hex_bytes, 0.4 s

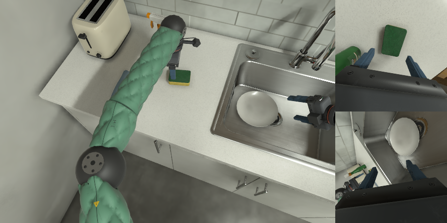R 437 752 375, -44 70 55, 43 71 -55, 80. L -12 742 578, 0 100 0, -14 0 -99, 88. Camera 1738, -5 89 44, 100 6 0

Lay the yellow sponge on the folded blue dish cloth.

7FF7FF8018007FF7FF45B8BB7E28367FD8047E433B
